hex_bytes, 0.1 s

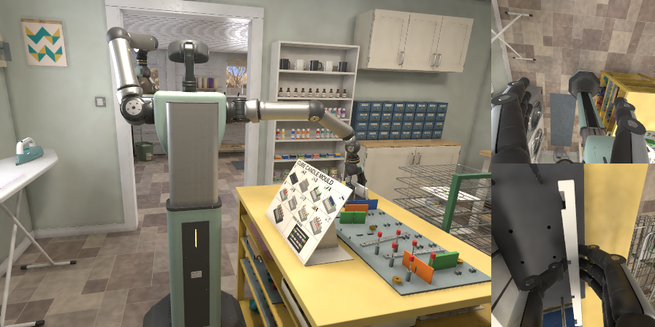R 622 536 1515, 21 98 1, 95 -21 23, 7, tips 0 -13 145, 23 12 147, 0 12 147, -23 12 147. L -583 68 1727, 0 100 0, 97 0 24, 126, tips 0 76 145, 23 -74 147, 0 -74 147, -23 -74 147. Base. Camera 1432, 1 26 96, 100 -3 0

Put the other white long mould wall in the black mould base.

80A7F8803800800800FFF800800800800800800800800800800800800800800800800800800000800800800800800800800800800800800800800800800
